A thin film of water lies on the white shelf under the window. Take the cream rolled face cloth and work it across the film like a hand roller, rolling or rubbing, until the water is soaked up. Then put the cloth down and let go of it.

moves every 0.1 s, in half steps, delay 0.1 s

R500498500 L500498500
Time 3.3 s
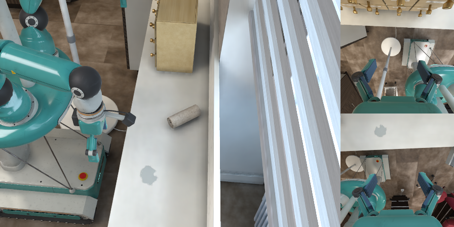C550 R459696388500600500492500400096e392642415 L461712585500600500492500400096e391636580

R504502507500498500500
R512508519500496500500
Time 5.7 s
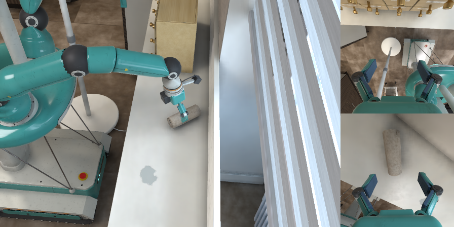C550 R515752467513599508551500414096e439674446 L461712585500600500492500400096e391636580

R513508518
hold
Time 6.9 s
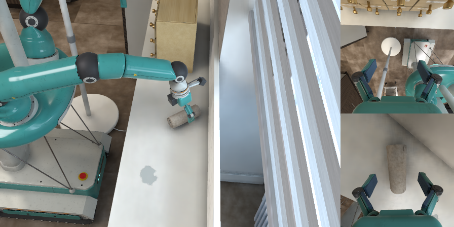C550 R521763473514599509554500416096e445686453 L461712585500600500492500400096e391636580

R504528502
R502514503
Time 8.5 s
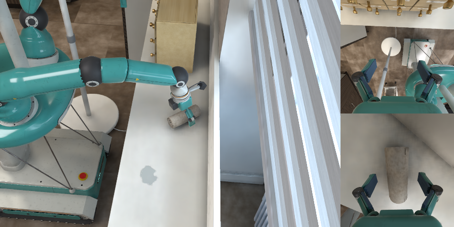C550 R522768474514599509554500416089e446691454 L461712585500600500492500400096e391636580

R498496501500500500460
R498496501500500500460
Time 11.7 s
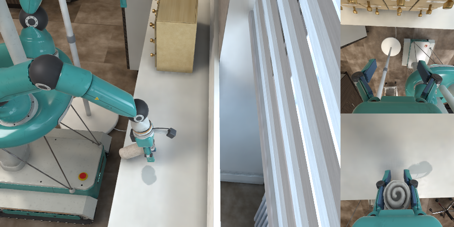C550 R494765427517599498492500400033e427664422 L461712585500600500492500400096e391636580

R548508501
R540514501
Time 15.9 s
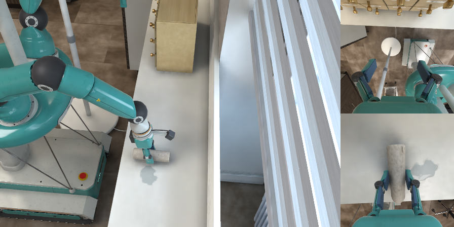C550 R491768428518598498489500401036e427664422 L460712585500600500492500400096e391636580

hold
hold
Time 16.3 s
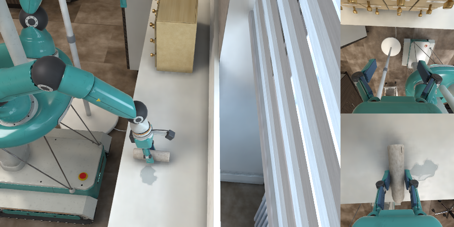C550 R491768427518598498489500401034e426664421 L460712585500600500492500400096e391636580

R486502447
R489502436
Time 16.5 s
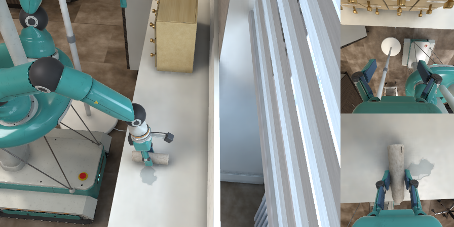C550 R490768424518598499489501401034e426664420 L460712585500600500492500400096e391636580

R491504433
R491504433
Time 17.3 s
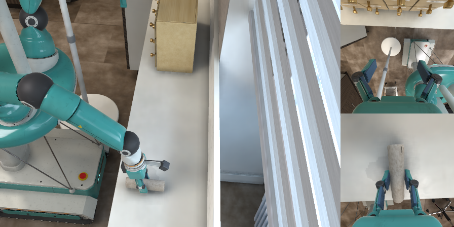C550 R486768395518598499489501401034e420667407 L460712585500600500492500400096e391636580

R494504475
R499502506
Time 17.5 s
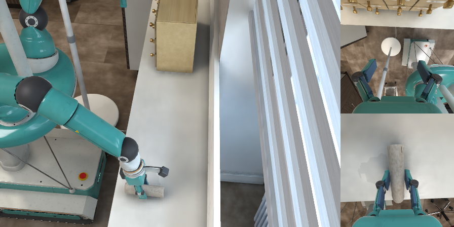C550 R486768392518598499489501401034e420668406 L460712585500600500492500400096e391636580

R502502537
R504502559
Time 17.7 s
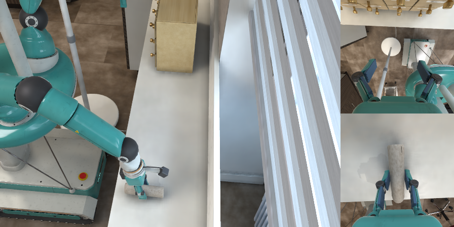C550 R486768394518598498489500401034e420667406 L460712585500600500492500400096e391636580

R504502568
R504502568
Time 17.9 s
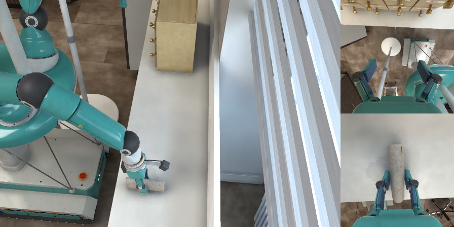C550 R487768400518598498489500401034e420666408 L460712585500600500492500400096e391636580

R504502568
R506500567
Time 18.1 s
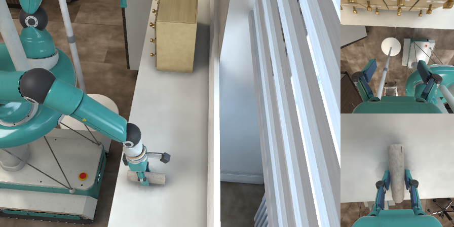C550 R488768407518598498489500401034e422665411 L460712585500600500492500400096e391636580

R506500567
R506500567
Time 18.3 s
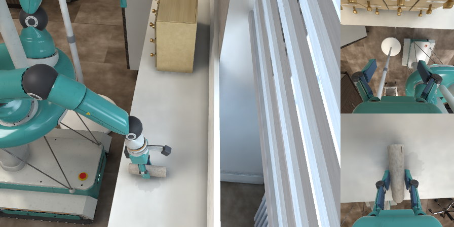C550 R489768416518598498489500401034e423664416 L460712585500600500492500400096e391636580

R506500567
R508500566
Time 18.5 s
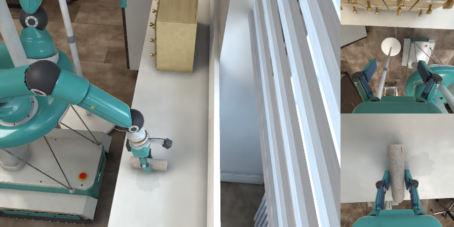C550 R489768422518598498489500401034e425663419 L460712585500600500492500400096e391636580

R506500555
R502500541
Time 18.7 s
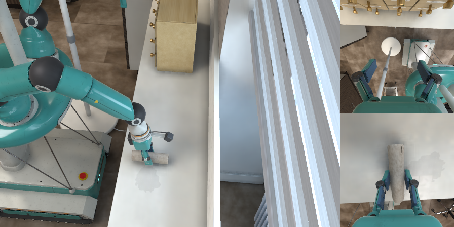C550 R490768428518598498489500401034e426663422 L461712585500600500492500400096e391636580

R500500523
hold
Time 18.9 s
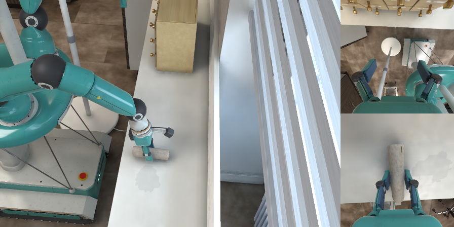C550 R490768431518598498489500401034e427663423 L460712585500600500492500400096e391636580

hold
hold
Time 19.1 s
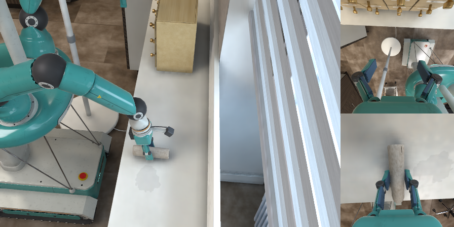C550 R490768431518598498489500401034e427663423 L460712585500600500492500400096e391636580

R498500501500500500540
R498500501500500500540
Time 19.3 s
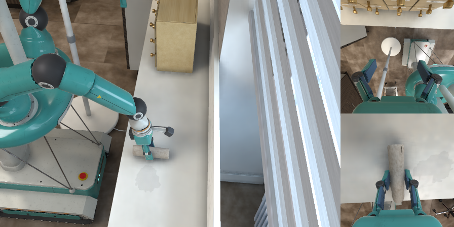C550 R490768431518598498489500401034e427663423 L460712585500600500492500400096e391636580

R498500501501500502540
R500498500500500500540
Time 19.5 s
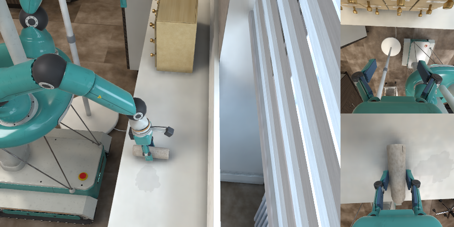C550 R490769431517598498489500401052e427663423 L461712585500600500492500400096e391636580

R500496500500500500536
hold
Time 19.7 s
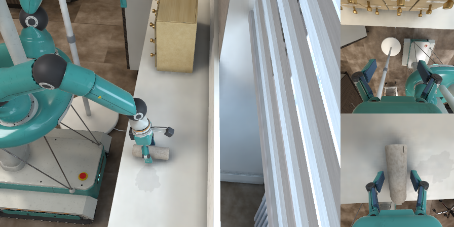C550 R490769431518598498489500401072e427663423 L461712585500600500492500400096e391636580

hold
hold
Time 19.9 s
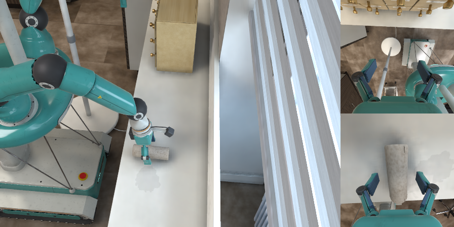C550 R490769431517598498489500401088e427663423 L461712585500600500492500400096e391636580

R499490498
R497478499
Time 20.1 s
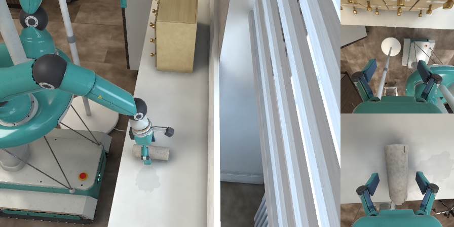C550 R490768431517598498489500401088e427663423 L461712585500600500492500400096e391636580

R496460500
R494442501
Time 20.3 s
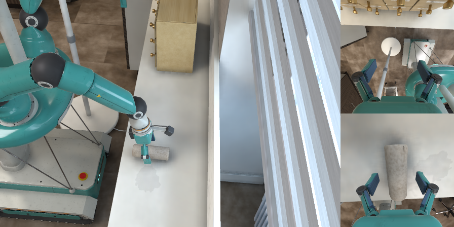C550 R490765431517598498489500401088e425661423 L461712585500600500492500400096e391636580

R493426500
R491414501
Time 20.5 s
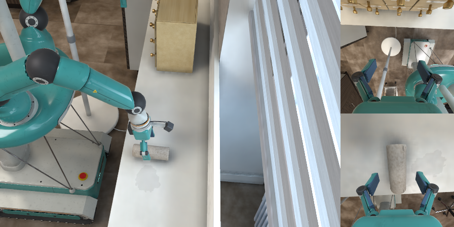C550 R489757431518598498489500401088e422657424 L461712585500600500492500400096e391636580

R491412501
R494422501
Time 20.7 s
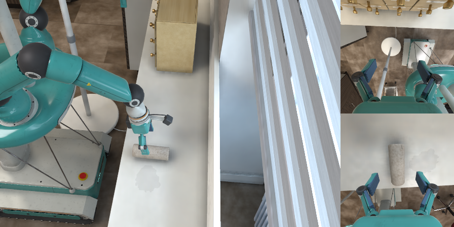C550 R489748432518598498489500401088e418653424 L461712585500600500492500400096e391636580

R496440500
R496460500
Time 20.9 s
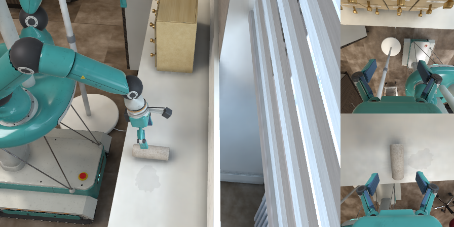C550 R488742432518598498489500401088e415650425 L460712585500600500492500400096e391636580

R497476499
hold
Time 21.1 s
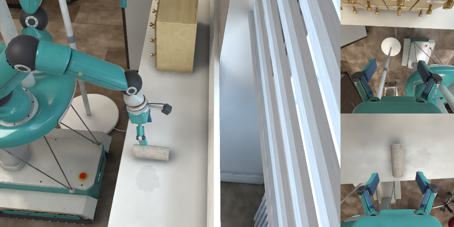C550 R488740432518598498489500401088e414649425 L461712585500600500492500400096e391636580

hold
hold
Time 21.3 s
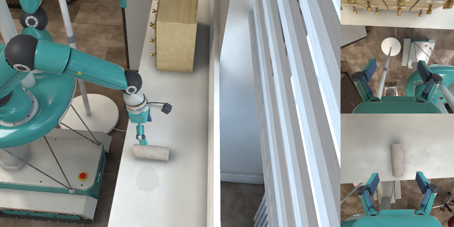C550 R488739432517598498489500401088e414649425 L461712585500600500492500400096e391636580

R498496501
hold
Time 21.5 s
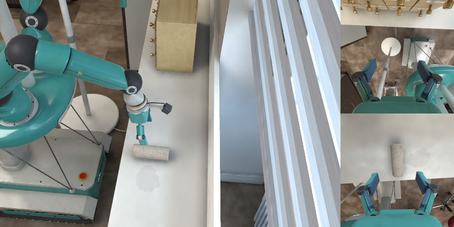C550 R488739432517598498489500401088e414649425 L461712585500600500492500400096e391636580

hold
hold
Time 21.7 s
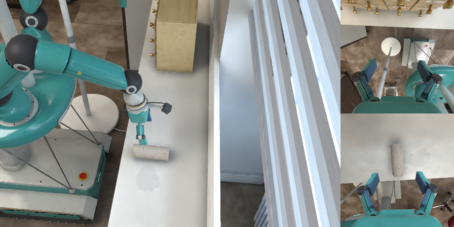C550 R488739432517598498489500401088e414649425 L460712585500600500492500400096e391636580

hold
hold
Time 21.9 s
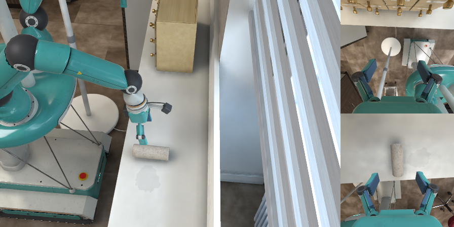C550 R488739432517598498489500401088e414649425 L461712585500600500492500400096e391636580

hold
hold
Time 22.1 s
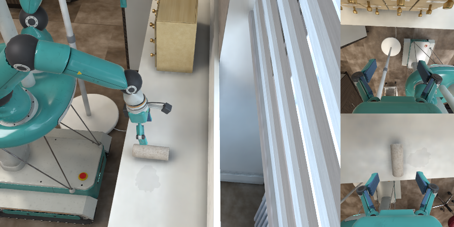C550 R488739432517598498489500401088e414649425 L461712585500600500492500400096e391636580

hold
hold
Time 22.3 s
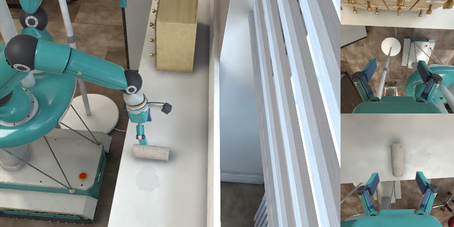C550 R488739432517598498489500401088e414649425 L461712585500600500492500400096e391636580

hold
hold
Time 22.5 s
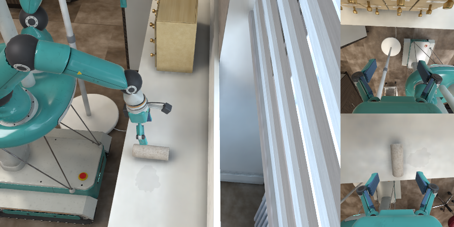C550 R488739432517598498489500401088e414649425 L461712585500600500492500400096e391636580

hold
hold
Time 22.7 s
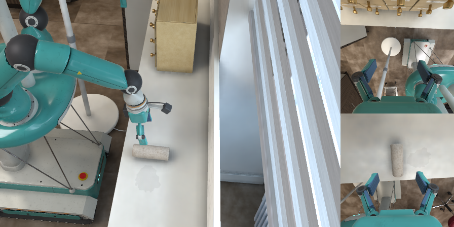C550 R488739432517598498489500401088e414649425 L461712585500600500492500400096e391636580

done
